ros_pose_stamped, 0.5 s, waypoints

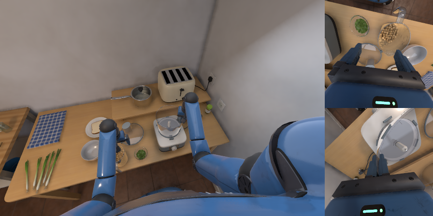R 517 -266 243, 3 8 -100, 39 92 8, 7. L 464 157 217, 0 0 -100, 0 100 0, 94. Base. Camera 103 -19 981, 59 -15 -79, -25 -97 0
right_pose: {position: {x: 0.5170, y: -0.2656, z: 0.2429}, orientation: {x: 0.202, y: 0.979, z: 0.040, w: 0.006}}
right_gripper: {position: 0.0073}
left_pose: {position: {x: 0.4635, y: 0.1566, z: 0.2175}, orientation: {x: 0.000, y: -1.000, z: 0.000, w: 0.000}}
left_gripper: {position: 0.0940}
base: {forward: 0.0000, left: 0.0000, turn_left: 0.000}

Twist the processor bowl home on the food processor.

right_pose: {position: {x: 0.5167, y: -0.2648, z: 0.2332}, orientation: {x: 0.202, y: 0.978, z: 0.044, w: 0.008}}
right_gripper: {position: 0.0004}
left_pose: {position: {x: 0.4634, y: 0.1567, z: 0.2176}, orientation: {x: 0.000, y: -1.000, z: 0.000, w: 0.000}}
base: {forward: -0.0001, left: -0.0002, turn_left: 0.000}
